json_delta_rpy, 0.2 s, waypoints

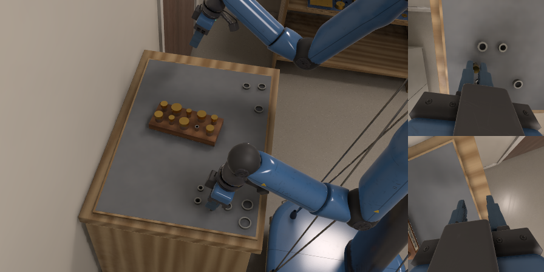R 611 -358 114, 34 -5 -94, -16 -99 0, 40. L 470 205 46, 27 -4 -96, -16 -99 -1, 13. Base. Camera 435 811 1070, 7 -62 -78, -99 -16 4

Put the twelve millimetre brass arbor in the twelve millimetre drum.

{"left": {"position": {"x": 1.5, "y": -2.5, "z": 22.7}, "rotation": {"roll": 0.0, "pitch": -0.1, "yaw": 0.0}, "grip": 0.08}, "base": {"forward": -0.1, "left": 0.2, "turn_left": 0.0}}
